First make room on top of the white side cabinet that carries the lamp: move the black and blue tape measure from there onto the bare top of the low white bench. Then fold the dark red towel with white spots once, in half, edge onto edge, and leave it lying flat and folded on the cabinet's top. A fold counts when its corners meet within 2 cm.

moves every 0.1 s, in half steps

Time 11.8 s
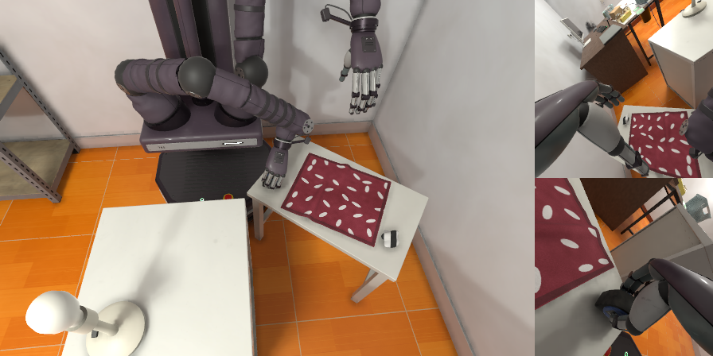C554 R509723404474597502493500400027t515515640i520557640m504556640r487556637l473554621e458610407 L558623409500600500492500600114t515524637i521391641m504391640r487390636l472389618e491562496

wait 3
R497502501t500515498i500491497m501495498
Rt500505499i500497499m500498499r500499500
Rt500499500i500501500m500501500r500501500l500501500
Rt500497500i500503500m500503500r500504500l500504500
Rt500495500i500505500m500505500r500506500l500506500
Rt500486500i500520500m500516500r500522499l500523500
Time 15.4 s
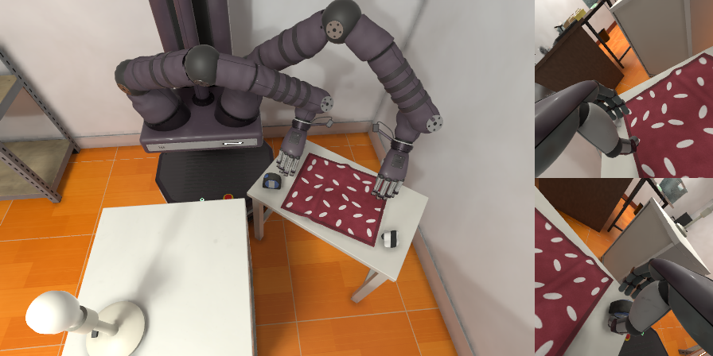C554 R527704409491600500466497406051t515509640i521574641m504575641r487575636l473578620e463608416 L597700384499600499538501592045t515487639i521428640m504427640r488424636l473422621e549588429

R565564523495520487500 L560590463498512499500m500499501
R541552516 L541560475
R521530508498506495500 L522532486
hold
R502502501499500497500
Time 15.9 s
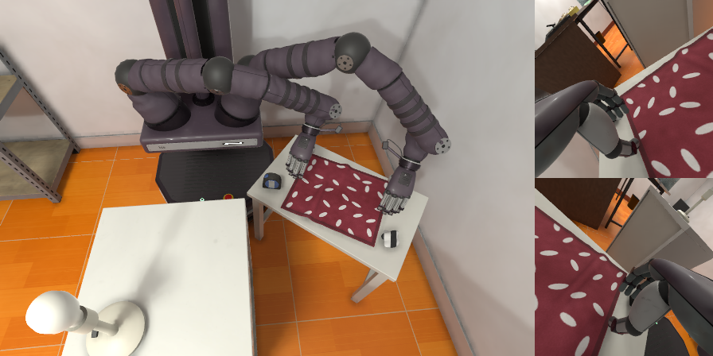C554 R538714412499600498455498411051t515509640i521574641m504575641r487575636l473578620e470618421 L607714378498600498544502590050t515491639i521425641m504425641r488424636l473422621e556602423

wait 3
R497498501
L499496502
L499494502
hold
hold
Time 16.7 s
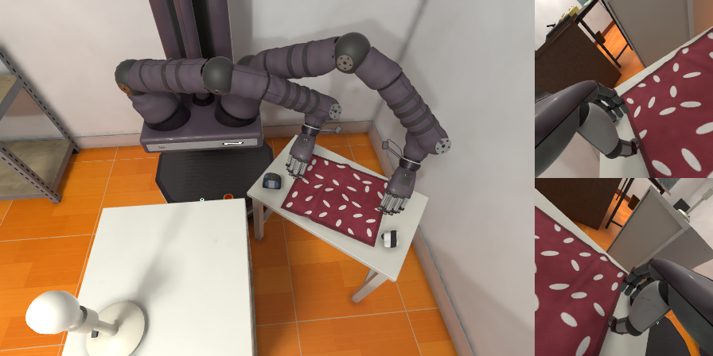C554 R538714412499600498456498410051t515509640i521574641m504575641r487575636l473578620e470618421 L607714378499600498544502590050t515491639i521425641m504425641r488424636l473422621e556602423

hold
R500522500 L497522501
R500546500 L497546501
R500564500 L497564501
R500564500 L500564500
